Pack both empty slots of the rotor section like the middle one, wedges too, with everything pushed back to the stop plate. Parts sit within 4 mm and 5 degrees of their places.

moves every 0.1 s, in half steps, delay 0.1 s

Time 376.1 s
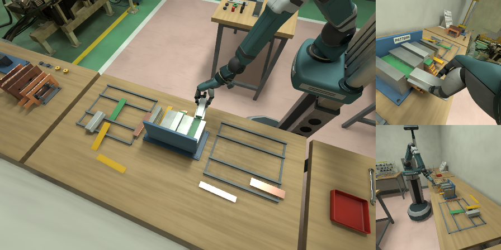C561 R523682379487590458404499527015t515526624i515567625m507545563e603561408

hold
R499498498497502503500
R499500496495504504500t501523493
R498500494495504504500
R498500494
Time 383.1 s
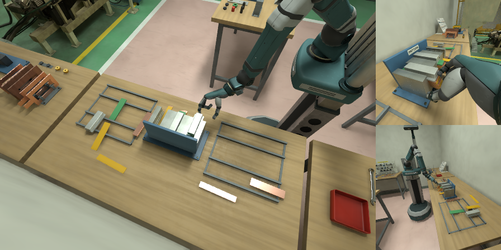C561 R528683364473573437407497537037t515511625i515583625m506543574e600566400

R494498483
R493498485500498500500
R494500489
R497500492
hold
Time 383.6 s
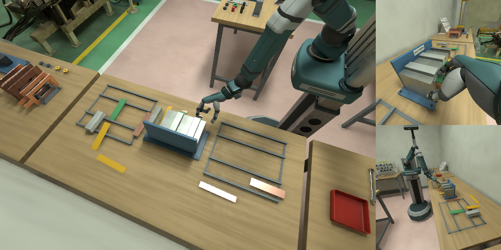C561 R526683359475573436406498535036t515511625i515582625m506543574e600567398

hold
hold
R507486508503500501500t500510500i500490500
R515472512503498501500t500507500i500493500m500500499
R519462481504492501500t501518497i501482497m500500497
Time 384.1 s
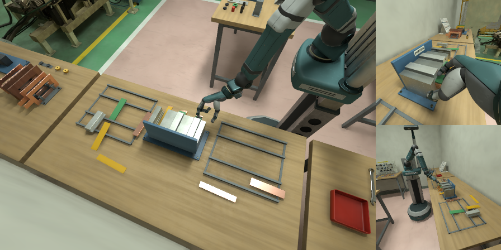C561 R526681360475573437406497534030t515516625i515577625m506543574e601566398

R520462439504484501500t502528492i503472492
R524478408506480498500t500501500i500498500m500500501
R531498397506478498500t500505499i500496500m500500501
R535506396506476498500t499486504i498515504m500500502
R539508396504476501500m500500501
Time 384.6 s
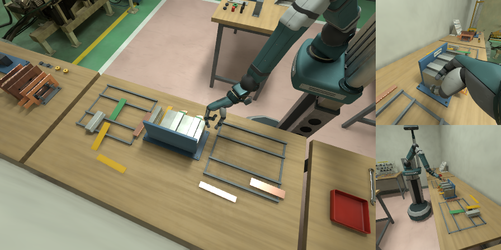C561 R533676342485576437402496519007t516530622i516562623m506543573e607562394

R544508397504476501500
R548508398504476501500m500500501
R554508402506478498500
R556506403504478499500
R559506405504478501500
